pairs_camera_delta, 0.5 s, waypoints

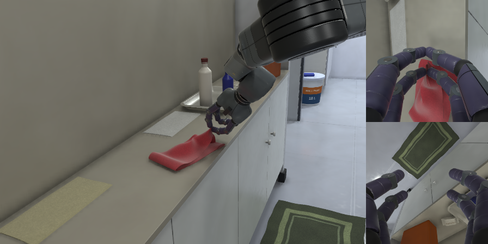R 559 -322 1280, 7 93 36, -95 17 -26, 79, tips 22 -49 176, 22 49 176, -22 49 176, -22 -49 176. L 118 4 1107, -34 43 83, 66 74 -11, 0, tips 22 4 177, 22 -9 177, -22 -9 178, -22 9 178. Camera 1320, -7 -93 -36

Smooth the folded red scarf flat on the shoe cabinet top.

R: position x=+0 y=+0 z=+0 grip=+1 thumb thumb_x=+0 thumb_y=+0 thumb_z=+0 index index_x=+0 index_y=+1 index_z=+0 middle middle_x=+0 middle_y=+1 middle_z=+0 ring ring_x=+0 ring_y=-1 ring_z=+0 | L: position x=+6 y=+7 z=+1 rotation rx=-3.5 ry=+1.6 rz=-0.4 thumb thumb_x=+0 thumb_y=-17 thumb_z=-9 index index_x=+0 index_y=+24 index_z=-12 middle middle_x=+0 middle_y=+26 middle_z=-13 ring ring_x=+0 ring_y=-25 ring_z=-13
